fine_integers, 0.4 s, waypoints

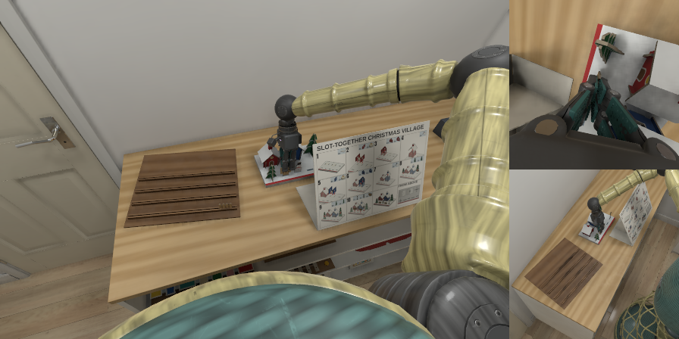R 638 -398 59, -30 4 -95, 95 -12 -30, 3. Base. Head -24 49. Camera 122 -32 741, 61 -26 -75, -40 -92 0
63801,-39761,5929,-21780,-19079,2884,267,0,0,0,-4108,8472

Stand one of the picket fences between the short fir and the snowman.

63984,-39841,5129,-21799,-19067,2846,0,7,4,7,-4098,8471
